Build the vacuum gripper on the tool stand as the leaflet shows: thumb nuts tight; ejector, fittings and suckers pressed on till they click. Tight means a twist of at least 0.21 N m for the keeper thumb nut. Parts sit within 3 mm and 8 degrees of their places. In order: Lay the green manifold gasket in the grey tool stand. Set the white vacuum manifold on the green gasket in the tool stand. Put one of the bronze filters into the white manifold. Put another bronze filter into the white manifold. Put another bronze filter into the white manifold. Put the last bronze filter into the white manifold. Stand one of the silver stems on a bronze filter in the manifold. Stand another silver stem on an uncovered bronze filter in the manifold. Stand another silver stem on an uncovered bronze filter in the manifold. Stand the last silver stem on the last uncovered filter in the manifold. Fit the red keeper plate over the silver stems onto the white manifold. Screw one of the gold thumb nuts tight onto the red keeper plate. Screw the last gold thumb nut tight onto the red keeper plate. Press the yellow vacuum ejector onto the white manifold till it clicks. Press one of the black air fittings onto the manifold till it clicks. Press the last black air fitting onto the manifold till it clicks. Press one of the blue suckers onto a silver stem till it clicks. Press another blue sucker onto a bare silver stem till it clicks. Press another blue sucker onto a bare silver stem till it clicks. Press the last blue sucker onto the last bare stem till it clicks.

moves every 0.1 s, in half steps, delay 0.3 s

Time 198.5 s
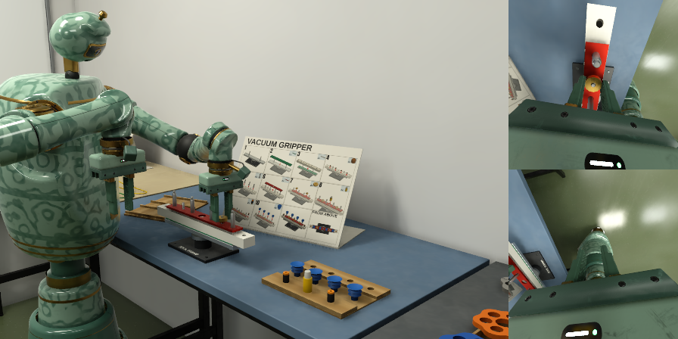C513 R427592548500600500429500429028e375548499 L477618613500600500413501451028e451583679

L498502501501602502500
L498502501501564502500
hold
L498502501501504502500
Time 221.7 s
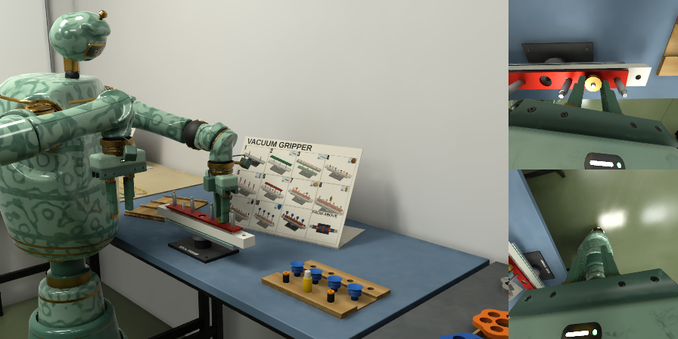C513 R427592548500600500429500429028e375548499 L477618613500600500537500407029e456572683

L496498501500608500500
L497498503501608502500
L497498503501608502500e489522491
L497498503501608502500
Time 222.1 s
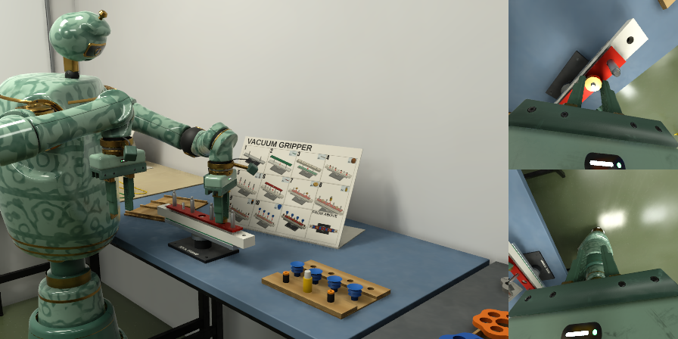C513 R427592548500600500429500429028e375548499 L477618613500600500457500410029e453578681

L499498502499608502500
L499498502499608502500
L499498502501608502500e486520488
L499496502501600502500
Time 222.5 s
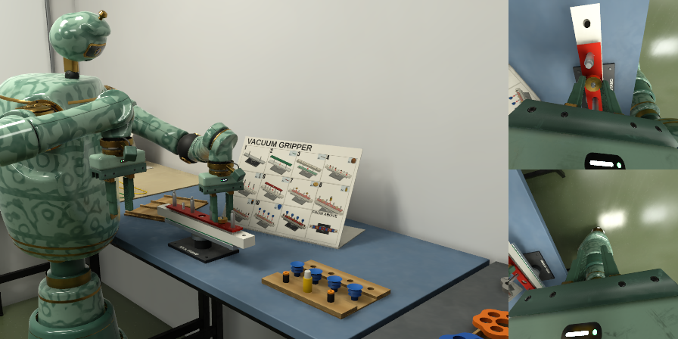C513 R427592548500600500429500429028e375548499 L477618613500600500404500471029e451582679

L499496502501562502500
hold
hold
hold
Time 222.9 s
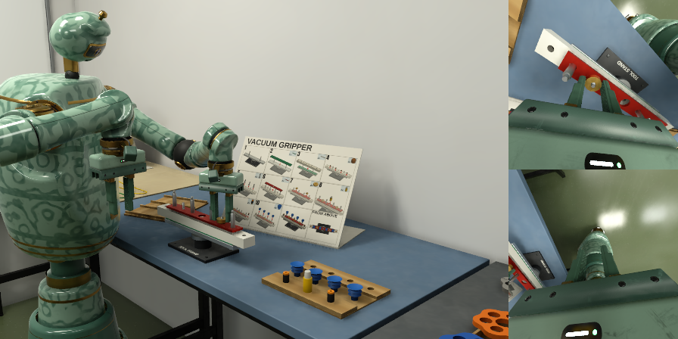C513 R427592548500600500429500429028e375548499 L477618613500600500410500544029e448587677

L499496502500500500510
L499494502502492499508
L498496501502456499500
L499500498500416500500
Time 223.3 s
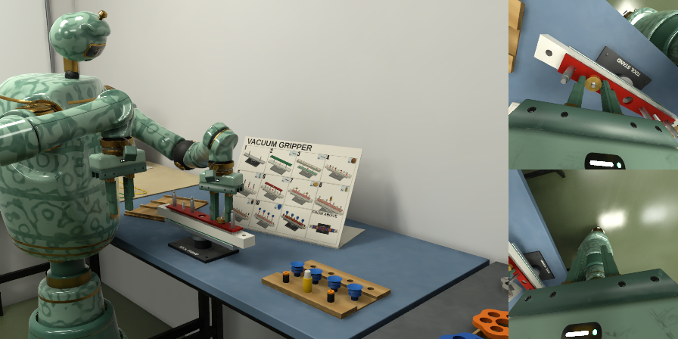C513 R427592548500600500429500429028e375548499 L477618613500600500412500548030e448587676

L500500500500400500500e509486510
L498498501500398500500
L498500501500398500500
L500500500500398500500
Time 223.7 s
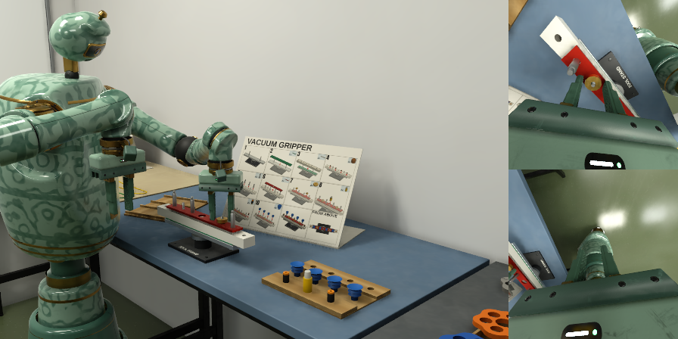C513 R427592548500600500429500429028e375548499 L477618613500600500400500507037e450584677

L500500500500398500500
L498498501499398498500e509486508
L498498501499398498500
L498500501500398500500
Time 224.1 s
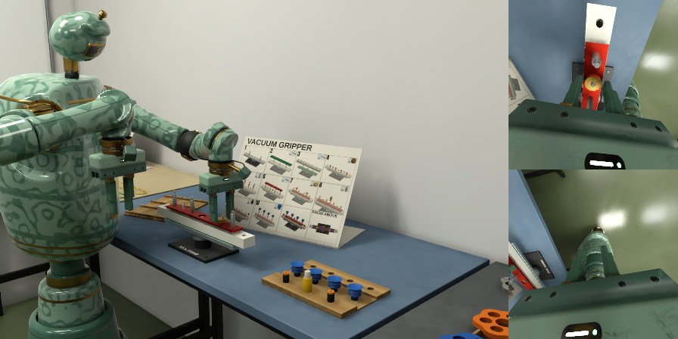C513 R427592548500600500429500429028e375548499 L477618613500600500424500434037e452580680

L500498500500398500500
L500498500500398500500
L498498501500398500500
L498500501500398500500e506484505
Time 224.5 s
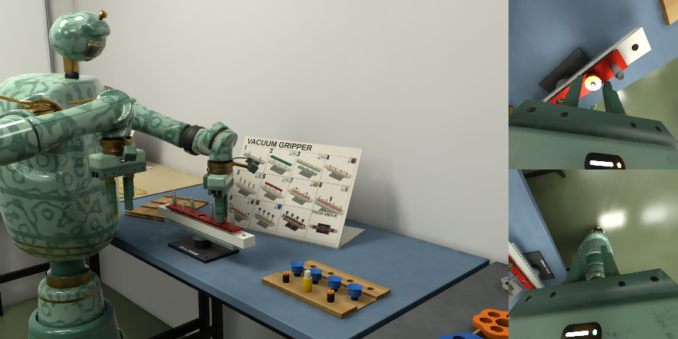C513 R427592548500600500429500429028e375548499 L477618613500600500493500400037e454576681

L500500500500398500500
L500498500500398500500
L498498501502398499500
L498500501502400499500
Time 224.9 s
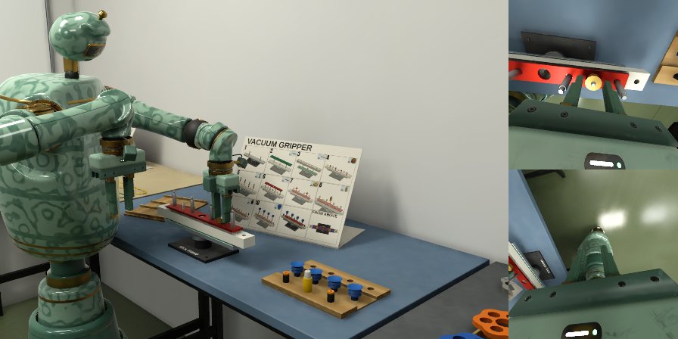C513 R427592548500600500429500429028e375548499 L477618613500600500566500425037e456572683

L498500501500398500500
L500498500500398500500
L500498500500398500500e502484501
L498500501500398500500
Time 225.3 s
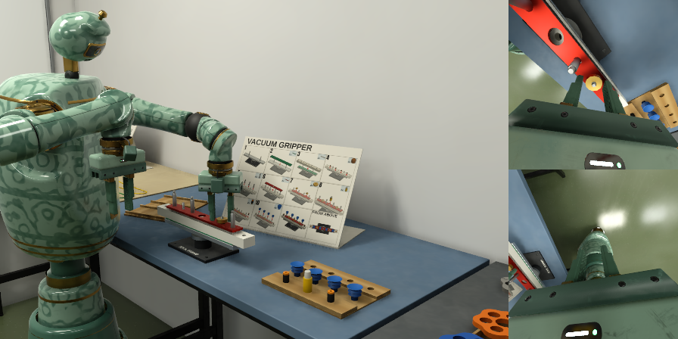C513 R427592548500600500429500429028e375548499 L477618613500600500600500493037e457567683

L498500501500398500500
L500498500500406500500
L500498500500442500500
L498498501500480500500
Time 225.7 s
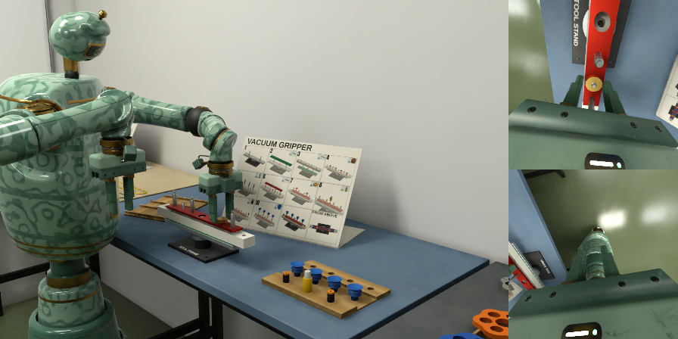C513 R427592548500600500429500429028e375548499 L477619613500600500575500566037e458562683

hold
L500500500500500500463
L500500500
hold
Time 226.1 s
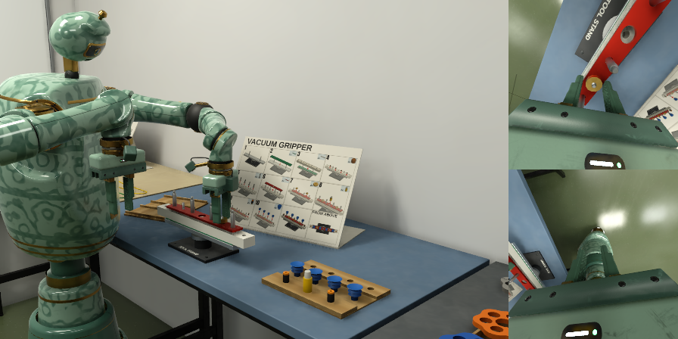C513 R427592548500600500429500429028e375548499 L476618613500600500547500588037e459559683

hold
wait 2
L498498501498540501500
L498498501498580501500
L498498501498592501500
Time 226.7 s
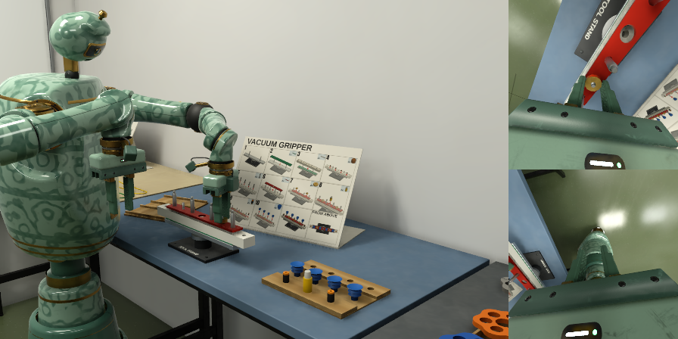C513 R427592548500600500429500429028e375548499 L477619613500600501547500588029e459559683

L498498499498590501500
L498498499501590502500
L496498499501592502500
L496498499498594501500
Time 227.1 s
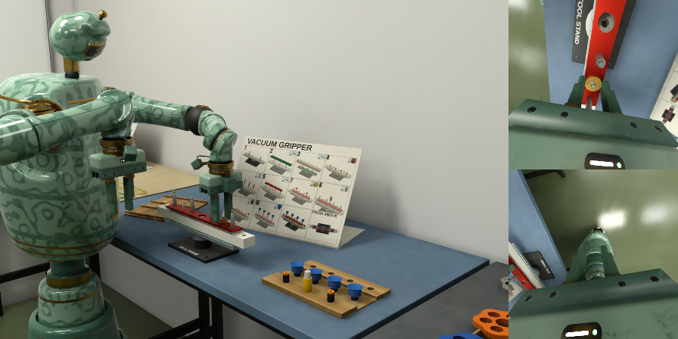C513 R427592548500600500429500429028e375548499 L477619613501600500582499557029e458562684

L496498501498592501500
L496498501501592502500
L496500499501588502500e493526496
L494500500500556500500
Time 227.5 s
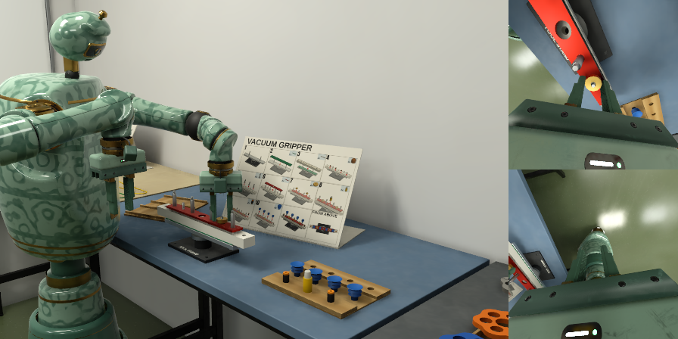C513 R427592548500600500429500429028e375548499 L477618613500600500600499492029e457566684

hold
hold
hold
L494500502501540502500
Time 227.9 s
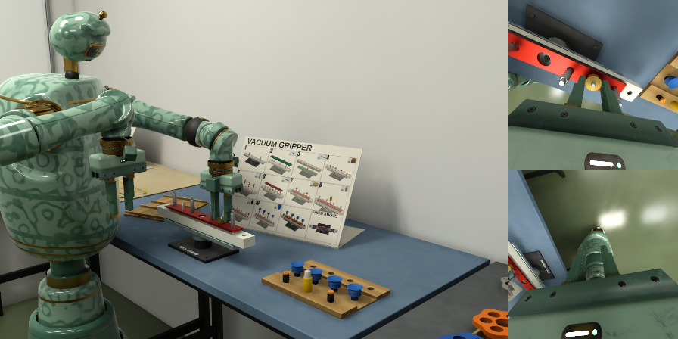C513 R427592548500600500429500429028e375548499 L477618613500600500579500439029e456571683

L494500502501578502500
L494500502501592502500
L495500504501588502500
L497500503501554502500
